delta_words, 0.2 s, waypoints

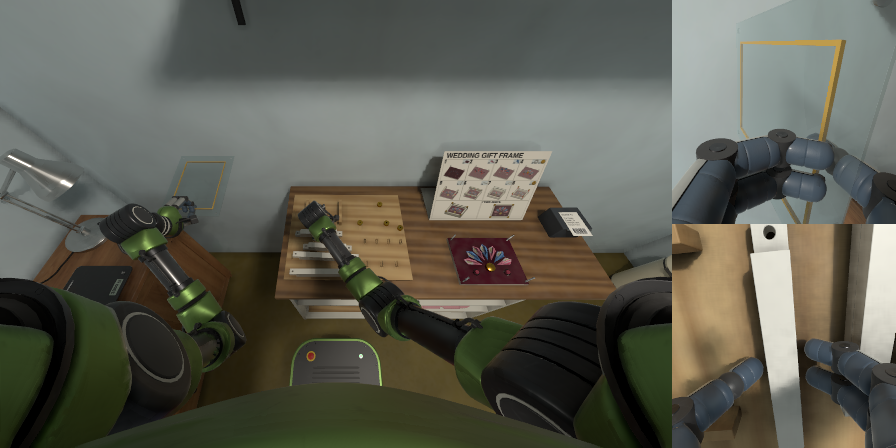R -72 817 472, 0 100 0, -1 0 -100, 31, tips 0 -25 145, 12 24 147, -12 24 146. L -484 593 458, -1 38 93, 0 93 -38, 0, tips 0 24 145, 12 19 116, -12 19 116. Base. Head 0 57. Camera 1654, 0 85 53, 100 0 0

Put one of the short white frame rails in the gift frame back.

R right 0 close 17t500510500i500489500m500489500 L right 0 tipaway 0 open 1t500475489i500505499m500505499 B500500500
